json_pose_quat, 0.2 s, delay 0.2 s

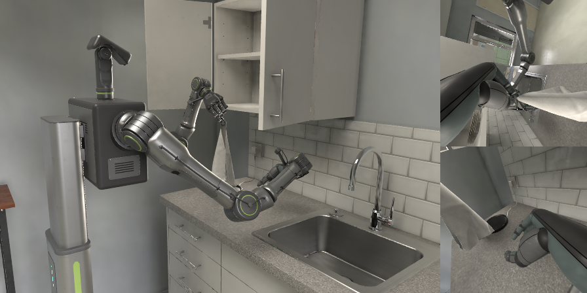R 680 -202 1062, -44 63 -64, 82 57 0, 19, tips 18 30 148, 18 81 150, 7 52 88, -12 48 79, -26 46 71. L 600 -8 1318, 40 -43 -81, 58 80 -14, 0, tips 12 -49 149, 20 -62 150, 8 -53 76, -12 -51 68, -26 -49 61. Camera -367 -1329 1530, 57 80 -20, 81 -58 0
{"right": {"position": [0.680, -0.202, 1.062], "rotation": [0.374, -0.418, -0.804, -0.196], "gripper": 0.019, "thumb": [0.018, 0.030, 0.148], "index": [0.018, 0.081, 0.150], "middle": [0.007, 0.052, 0.088], "ring": [-0.012, 0.048, 0.079], "little": [-0.026, 0.046, 0.071]}, "left": {"position": [0.600, -0.008, 1.318], "rotation": [0.266, 0.273, 0.911, -0.157], "gripper": 0.000, "thumb": [0.012, -0.049, 0.149], "index": [0.020, -0.062, 0.150], "middle": [0.008, -0.053, 0.076], "ring": [-0.012, -0.051, 0.068], "little": [-0.026, -0.049, 0.061]}}

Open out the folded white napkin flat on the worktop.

{"right": {"position": [0.670, -0.196, 1.058], "rotation": [0.378, -0.442, -0.784, -0.218], "gripper": 0.014, "thumb": [0.018, 0.033, 0.147], "index": [0.018, 0.077, 0.149], "ring": [-0.012, 0.048, 0.078], "little": [-0.025, 0.047, 0.070]}, "left": {"position": [0.601, -0.008, 1.316], "rotation": [0.271, 0.257, 0.915, -0.154], "thumb": [0.018, -0.060, 0.146], "index": [0.021, -0.053, 0.147], "little": [-0.026, -0.049, 0.062]}}
